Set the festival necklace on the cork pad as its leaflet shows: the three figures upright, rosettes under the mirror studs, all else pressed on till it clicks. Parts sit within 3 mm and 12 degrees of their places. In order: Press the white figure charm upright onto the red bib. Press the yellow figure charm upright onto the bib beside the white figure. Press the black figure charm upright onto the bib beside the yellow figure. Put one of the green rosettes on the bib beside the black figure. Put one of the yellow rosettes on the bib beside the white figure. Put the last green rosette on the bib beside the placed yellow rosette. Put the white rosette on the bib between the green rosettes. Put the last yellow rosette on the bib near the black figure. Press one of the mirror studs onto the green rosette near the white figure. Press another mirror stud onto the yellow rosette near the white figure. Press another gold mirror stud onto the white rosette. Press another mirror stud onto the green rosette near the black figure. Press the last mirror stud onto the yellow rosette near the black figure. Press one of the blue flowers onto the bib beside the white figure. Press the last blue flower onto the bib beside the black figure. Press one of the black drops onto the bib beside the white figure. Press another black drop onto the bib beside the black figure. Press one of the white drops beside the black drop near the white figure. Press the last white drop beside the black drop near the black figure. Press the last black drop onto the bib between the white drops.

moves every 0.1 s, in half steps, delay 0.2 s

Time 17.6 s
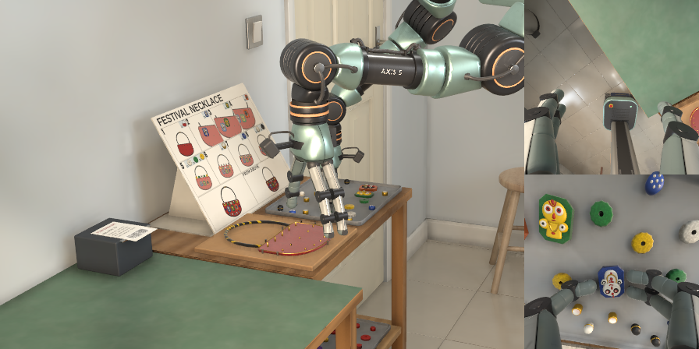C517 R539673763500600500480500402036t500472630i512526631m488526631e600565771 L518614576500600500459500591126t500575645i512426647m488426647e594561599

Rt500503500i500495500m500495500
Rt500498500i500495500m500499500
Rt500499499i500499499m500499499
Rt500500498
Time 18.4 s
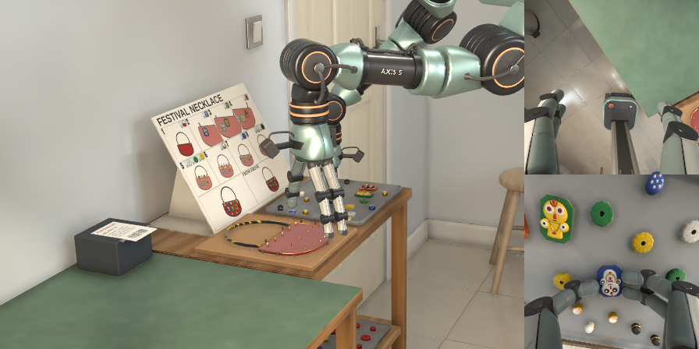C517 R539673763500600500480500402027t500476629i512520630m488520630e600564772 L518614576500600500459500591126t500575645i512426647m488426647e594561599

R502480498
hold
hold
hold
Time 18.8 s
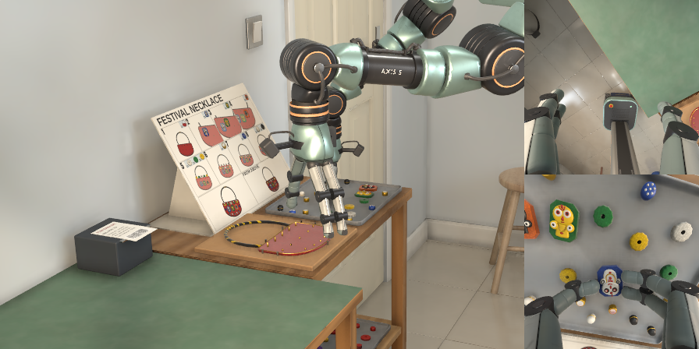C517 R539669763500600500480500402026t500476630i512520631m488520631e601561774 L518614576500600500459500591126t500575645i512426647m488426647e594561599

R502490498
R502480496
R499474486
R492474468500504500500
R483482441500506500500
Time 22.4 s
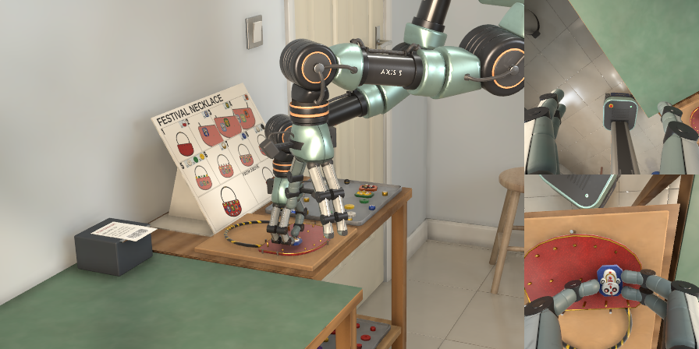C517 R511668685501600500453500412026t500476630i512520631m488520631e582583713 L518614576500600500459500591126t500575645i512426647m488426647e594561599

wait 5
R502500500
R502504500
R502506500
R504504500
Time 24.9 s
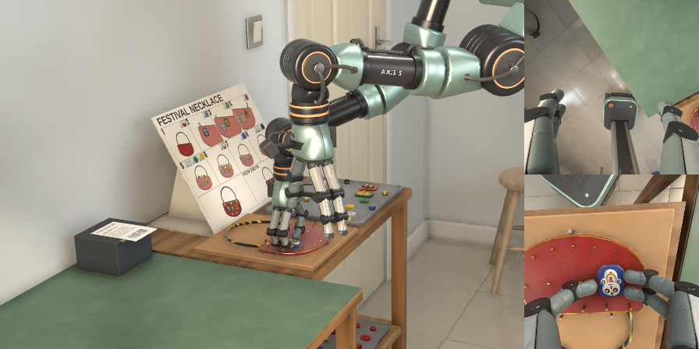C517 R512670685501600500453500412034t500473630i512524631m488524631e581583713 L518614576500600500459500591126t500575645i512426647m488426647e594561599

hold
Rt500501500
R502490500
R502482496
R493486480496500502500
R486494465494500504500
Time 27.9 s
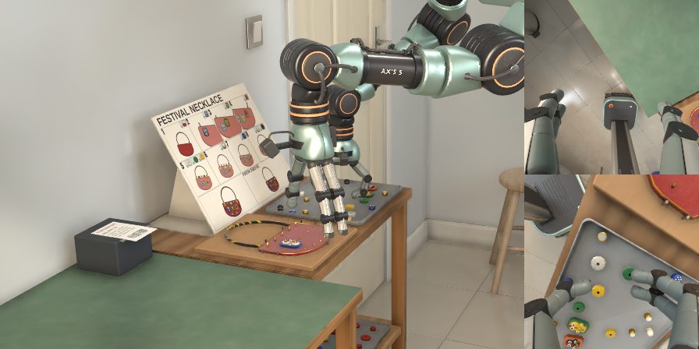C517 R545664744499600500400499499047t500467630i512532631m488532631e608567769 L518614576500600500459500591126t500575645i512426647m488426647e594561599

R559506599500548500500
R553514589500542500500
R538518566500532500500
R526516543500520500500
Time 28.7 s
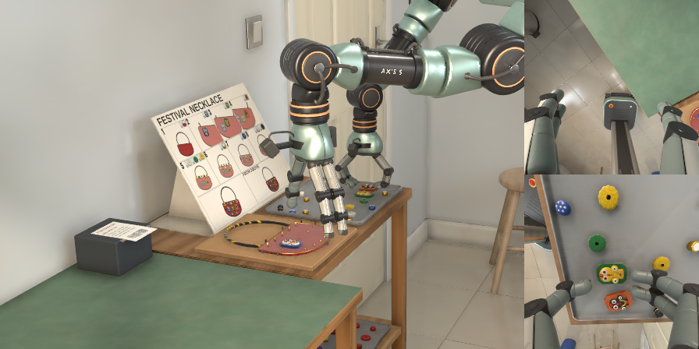C517 R561669773500600499411500546047t500467630i512532631m488532631e610548785 L518614576500600500459500591126t500575645i512426647m488426647e594560599

hold
hold
R502496498
hold
R502498498
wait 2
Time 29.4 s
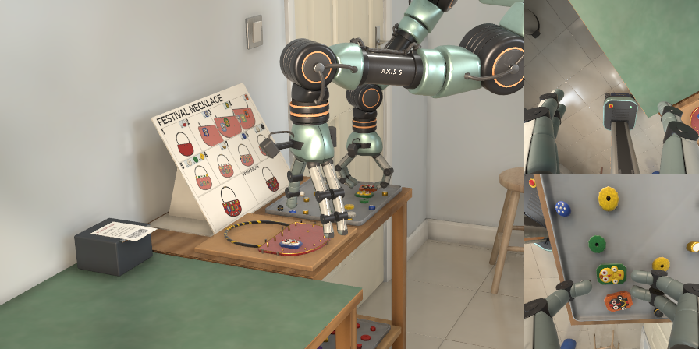C517 R561669773500600500411500546047t500467630i512532631m488532631e610548785 L518614576500600500459500591126t500575645i512426647m488426647e594560599

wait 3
R502502496500502500500
R500508494500506500500
R500514494
R502516498
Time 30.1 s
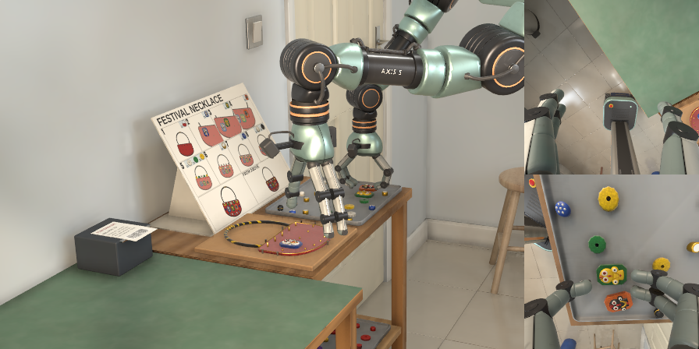C517 R561669773500600500412500547047t500467630i512532631m488532631e610549784 L518614576500600500459500591126t500575645i512426647m488426647e594560599

R502514500
R502508500
hold
hold
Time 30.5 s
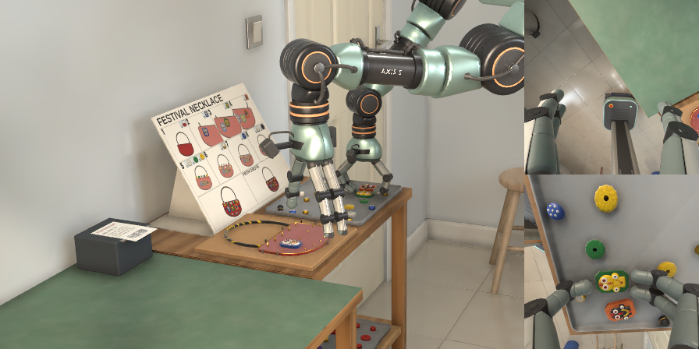C517 R561673772500600500413500549047t500467630i512532631m488532631e611553781 L518614576500600500459500591126t500575645i512426647m488426647e594560599

hold
Rt500504500i500496500m500496500
hold
Ri500495500m500495500
Rt500506500i500495500m500495500
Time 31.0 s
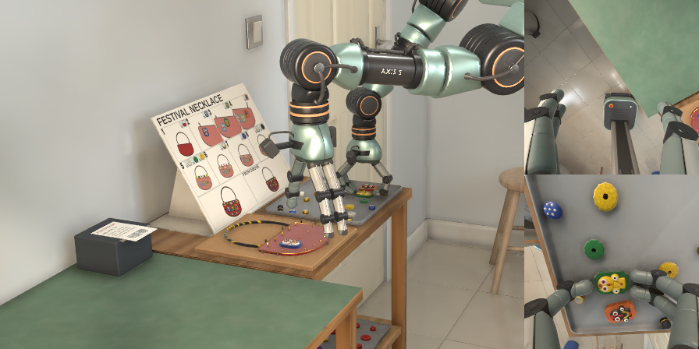C517 R561673772500600500413500548044t500469630i512530631m488530631e611553781 L518614576500600500459500591126t500575645i512426647m488426647e594560599

Ri500495500m500495500
Rt500500499i500498500m500499500
R502496500t500501499i500498499m500498499
R502492500
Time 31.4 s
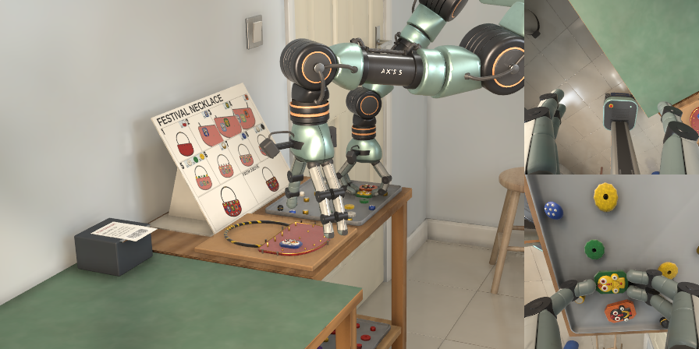C517 R561673772500600500413500548038t500472630i512526631m488527631e611553781 L518614576500600500459500591126t500575645i512426647m488426647e594560599

R502484500t500503499i500498499m500498499
R502478500
R504478500
hold
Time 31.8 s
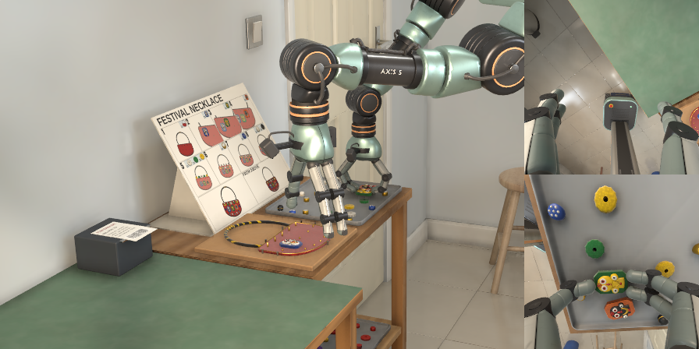C517 R561670772500600500413500548038t500471630i512526631m488526631e610550783 L518614576500600500459500591126t500575645i512426647m488426647e594560599

hold
hold
R502490498
R502480498500498500500
R497474490500488500500
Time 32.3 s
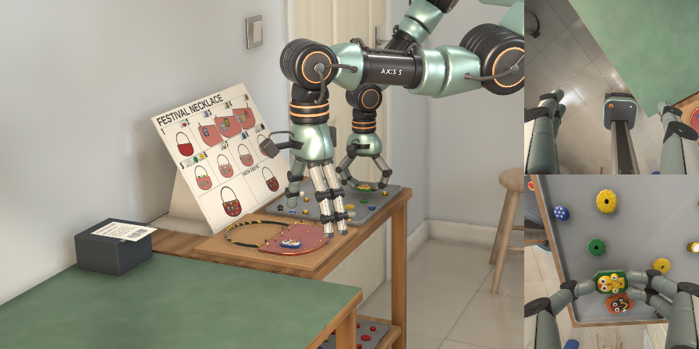C517 R561669772500600500413500549037t500471630i512526631m488526631e610549784 L518614576500600500459500591126t500575645i512426647m488426647e594560599

R491474478500474500500
R480482459500454498500
R469490442500434498500
R462496426500418498500
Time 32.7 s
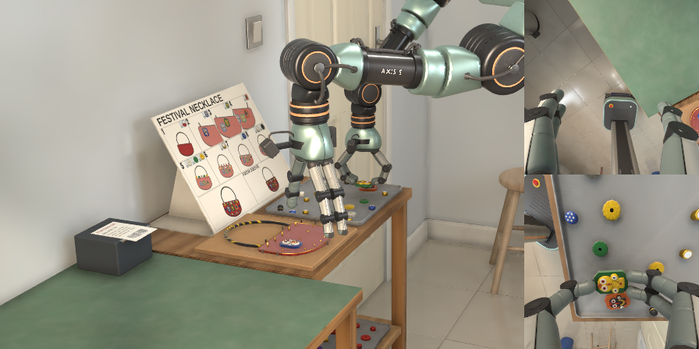C517 R560665770500600500409500541037t500471630i512526631m488526631e608545787 L518614576500600500459500591126t500575645i512426647m488426647e594560599

R458498420500408498500
R457498418500406498500
R455498416500402498500
R457498416502402500500
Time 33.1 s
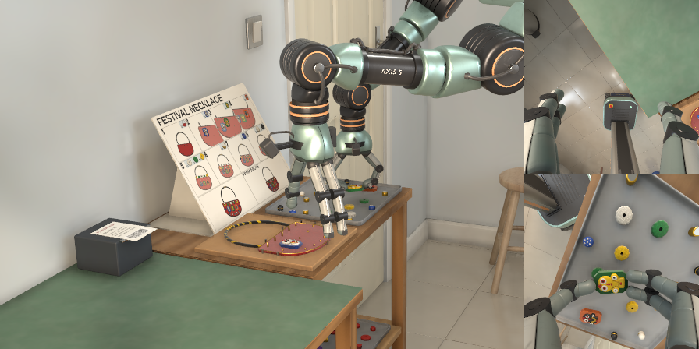C517 R552664757502600500401502487037t500471630i512526631m488526631e608555780 L518614576500600500459500591126t500575645i512426647m488426647e594560599

R457498418502406500500
R457498416502404500500
R457498416502402500500
R457498418502404500500
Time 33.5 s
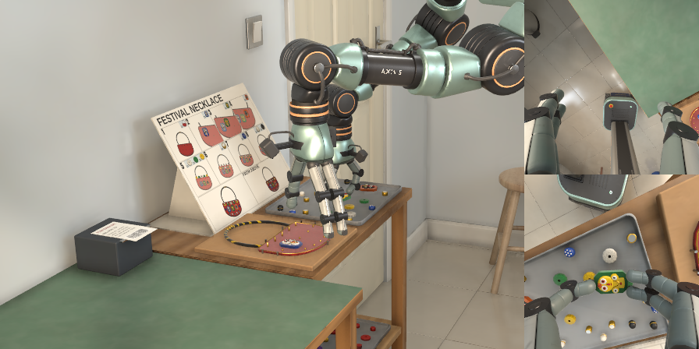C517 R542664740502600502431503427037t500471630i512526631m488526631e607569766 L518614576500600500459500591126t500575645i512426647m488426647e594561599

R457498418502404500500
R457496418504404500500
R459498418504404500500
R460498420502404502500
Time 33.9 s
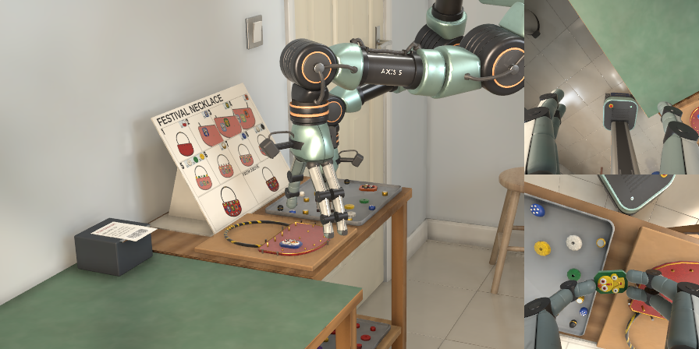C517 R533664723500600504494504400037t500471630i512526631m488526631e603580749 L518614576500600500459500591126t500575645i512426647m488426647e594561599

R460498420502406502500
R462498426502412502500
R466500434500422502500
R475500453500442502500
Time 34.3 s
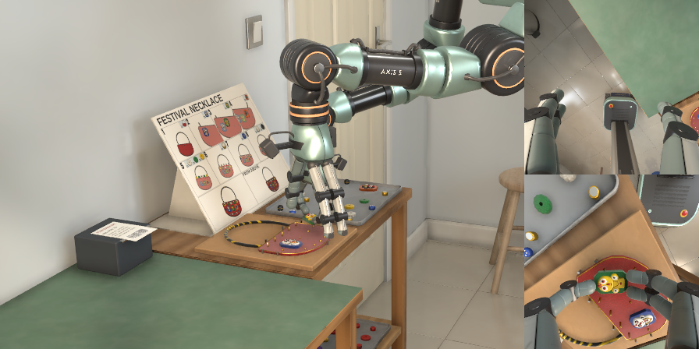C517 R524664706497600505559506419037t500471630i512526631m488526631e597585731 L518614576500600500459500591126t500575645i512426647m488426647e594561599

R486500471500464502500
R495502488500482500500
R500506494500492500500
R500506496
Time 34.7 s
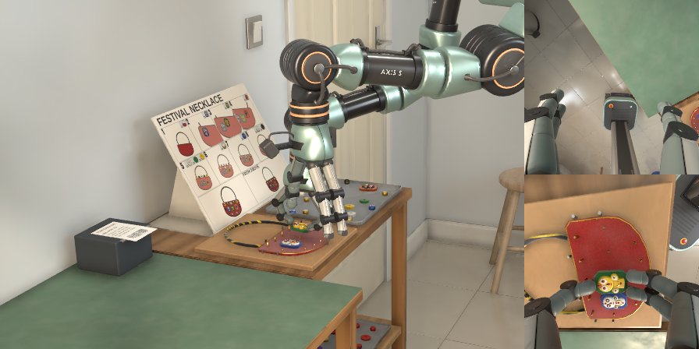C517 R518665695494600504587507451037t500471630i512526631m488526631e593586722 L518614576500600500459500591126t500575645i512426647m488426647e594561599

R502508498
R502508500
R502506500
hold
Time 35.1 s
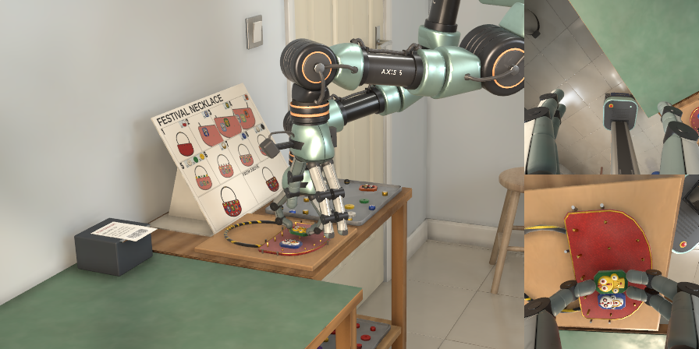C517 R518666694494600504589507454037t500471630i512526631m488526631e592585721 L518614576500600500459500591126t500575645i512426647m488426647e594561599

R502500500
R502500502
hold
R502498500500498500500
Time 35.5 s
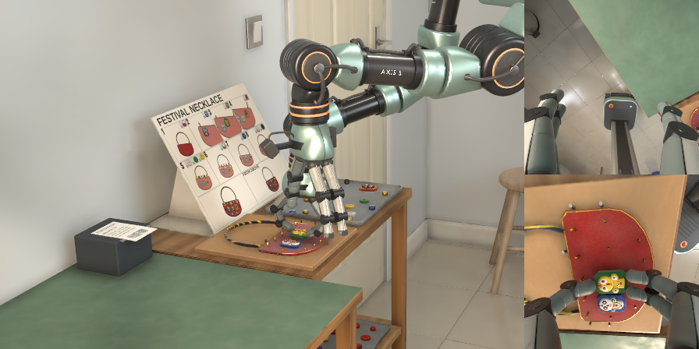C517 R517668694494600503588507454037t500471630i512526631m488526631e592585721 L518614576500600500459500591126t500575645i512426647m488426647e594561599

hold
hold
hold
hold
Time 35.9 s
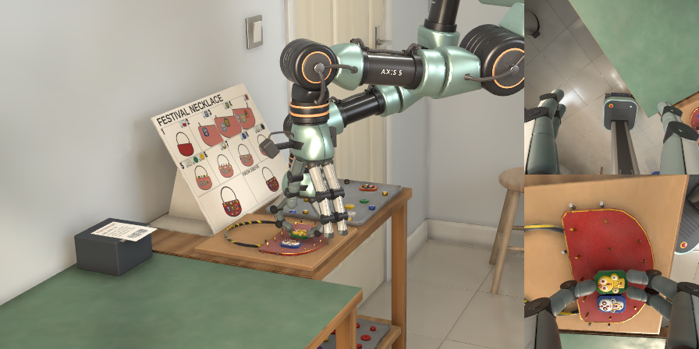C517 R517668694494600503589507455037t500471630i512526631m488526631e592585721 L518614576500600500459500591126t500575645i512426647m488426647e594561599

hold
R502498502500502500500
R502500504
R500504502
R500506500
R502504500
hold
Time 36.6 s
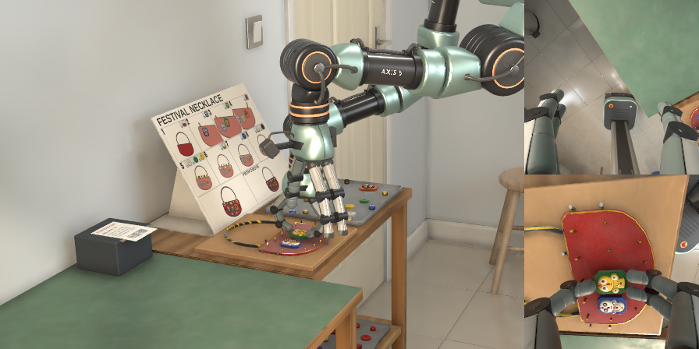C517 R517668695494600503588507454037t500471630i512526631m488526631e591585721 L518614576500600500459500591126t500575645i512426647m488426647e594561599

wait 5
R502498502
hold
hold
hold
Rt500501499m500499500
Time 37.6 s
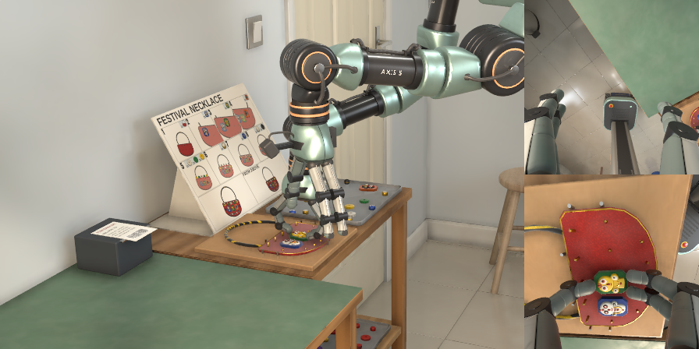C517 R517669695494600503589507454037t500471630i512526631m488526631e591585721 L518614576500600500459500591126t500575645i512426647m488426647e594561599

Rt500499500i500499500m500499500
Rt500498500i500502500m500502500
Rt500497500i500503500m500503500
Rt500496500i500505500m500505500
Rt500498500i500504500
hold
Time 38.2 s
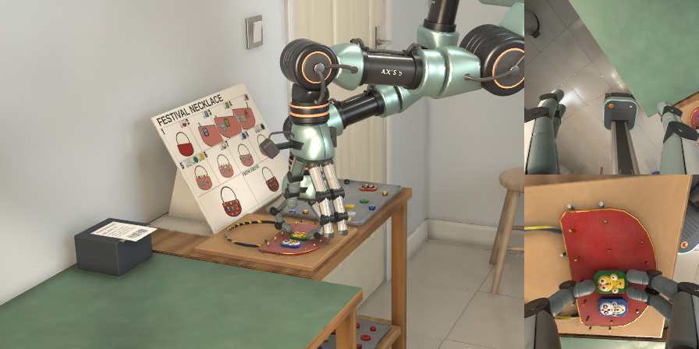C517 R517669695494600503589507454041t500469630i512528631m488528631e591585721 L518614576500600500459500591126t500575645i512426647m488426647e594561599

hold
R502494500
R502488500
R516486493498500496500
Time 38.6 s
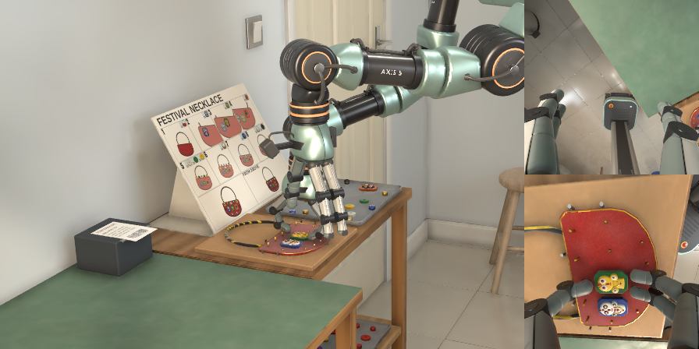C517 R517669695494600503589507454046t500468630i512531631m488531631e591585721 L518614576500600500459500591126t500575645i512426647m488426647e594561599

R535490478491500486500
R539500476491500482500
R523508485
R508508496
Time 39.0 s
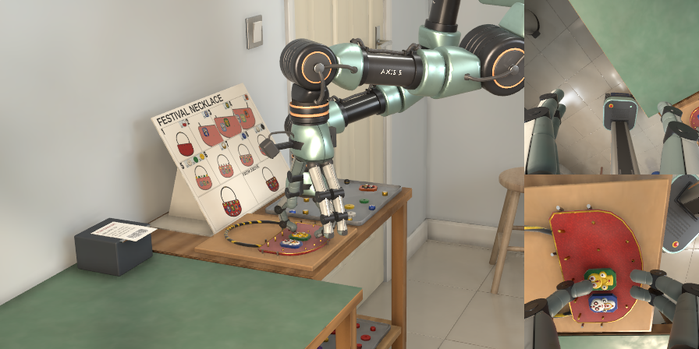C517 R522667692500600500589500454046t500468630i512531631m488531631e592586721 L518614576500600500459500591126t500575645i512426647m488426647e594561599

R502506500
hold
hold
hold
R504488500t500499502m500501500
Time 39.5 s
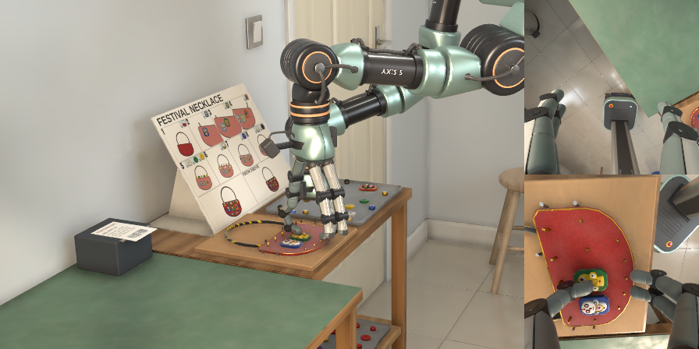C517 R523668691502600499589497454045t500468629i512531631m488531631e592585720 L518614576500600500459500591126t500575645i512426647m488426647e594561599

R504476502498500498500t500498502
R507474514t500499501
R514482531500498500500
R527492555500496500500t500500499
R536496578500494500500
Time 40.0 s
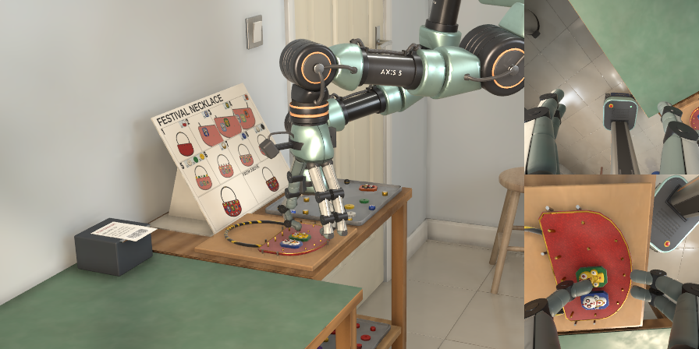C517 R524665692503600498589496454047t500467630i512531631m488532631e593586722 L518614576500600500459500591126t500575645i512426647m488426647e594561599

R545498596500494502500
R548498606500492502500
R550498611500492500500
R550498607500492500500
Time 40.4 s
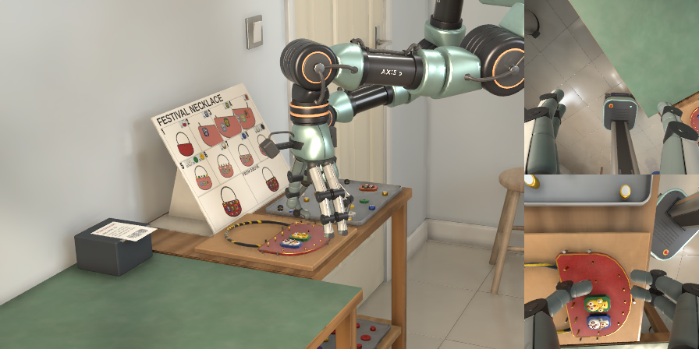C517 R530664707503600499590497457047t500467629i512531631m488532631e600584736 L518614576500600500459500591126t500575645i512426647m488426647e594561599

R552500609502492502500
R552498609500492502500
R550498609500492502500
R550498609500492500500
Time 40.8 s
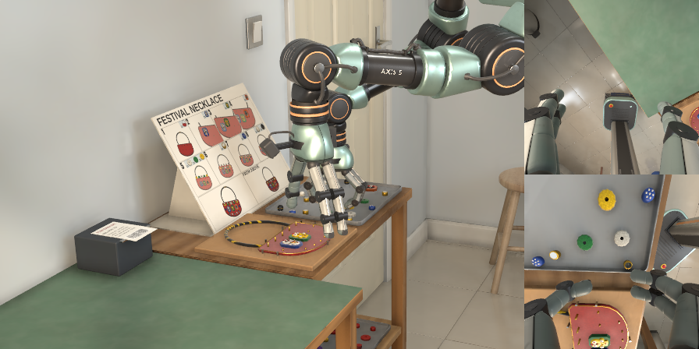C517 R540664730502600500593498462047t500467629i512531631m488532631e607574759 L518614576500600500459500591126t500575645i512426647m488426647e594561599

R550498609500492500500
R550498609500492502500
R552498609500492502500
R552500609502492502500
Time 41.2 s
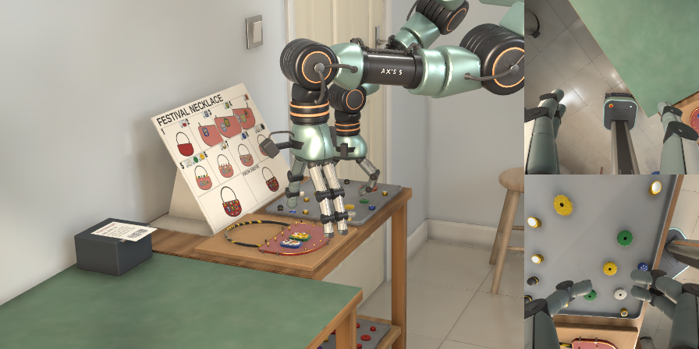C517 R550664753502600500595498468047t500467629i512531631m488532631e608558778 L518614576500600500459500591126t500575645i512426647m488426647e594560599

R548506600502492502500
R543514588500492500500
R532518566500494500500
R520516541
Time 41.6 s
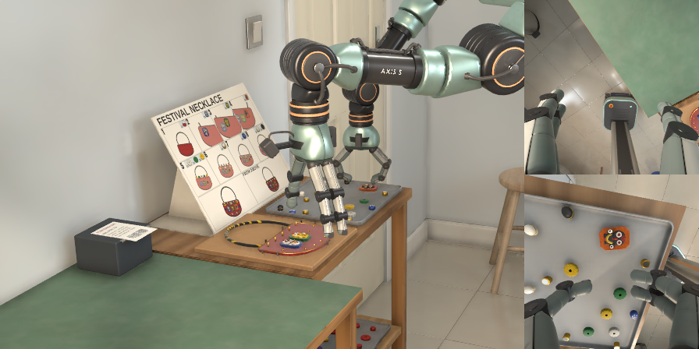C517 R560665775500600500596500473047t500467629i512531631m488532631e607543787 L518614576500600500459500591126t500575645i512426647m488426647e594560599

R511510519
hold
hold
R504498498
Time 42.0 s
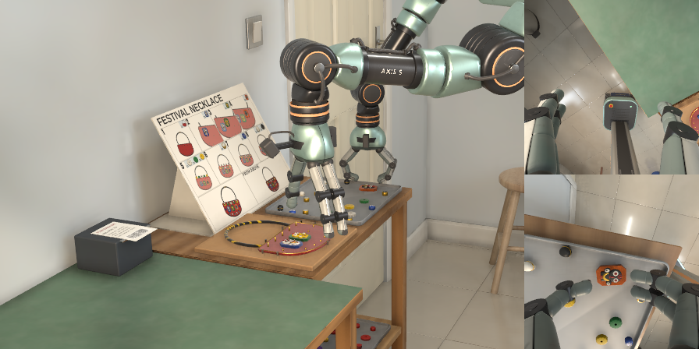C517 R565669785500600500597500476047t500467629i512531631m488532631e608543787 L518614576500600500459500591126t500575645i512426647m488426647e594560599

hold
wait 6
R500498498
hold
hold
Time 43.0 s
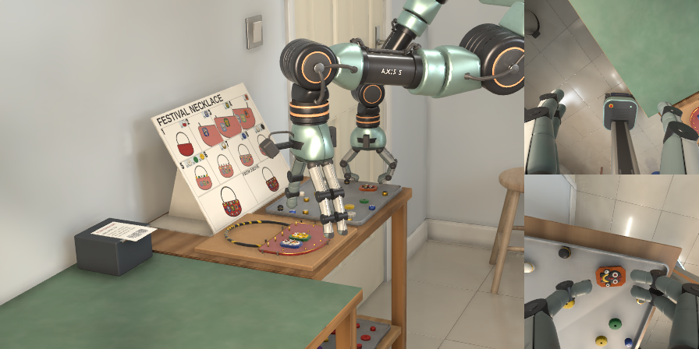C517 R565669785500600500597500476047t500467629i512531631m488532631e608544787 L518614576500600500459500591126t500575645i512426647m488426647e594560599

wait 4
R504502500
R504508500500498500500
R502514500
R502516500
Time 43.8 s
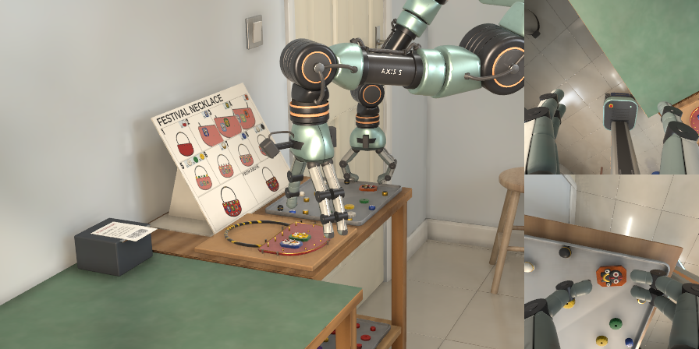C517 R565669785500600500597500476047t500467629i512531631m488532631e609544787 L518614576500600500459500591126t500575645i512426647m488426647e594560599

R502514498
R502508500
hold
hold
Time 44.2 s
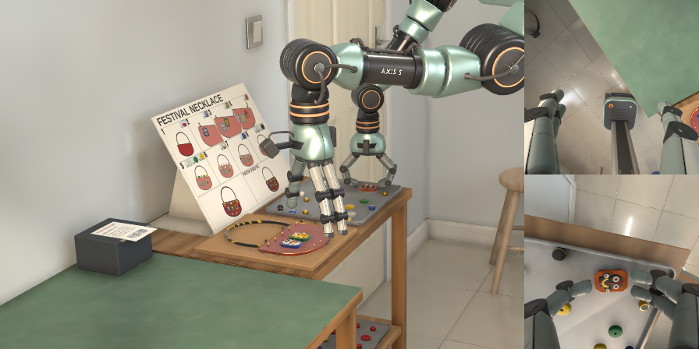C517 R565672785501600500597499477047t500467629i512531631m488532631e610548785 L518614576500600500459500591126t500575645i512426647m488426647e594560599

R504498498
hold
hold
hold
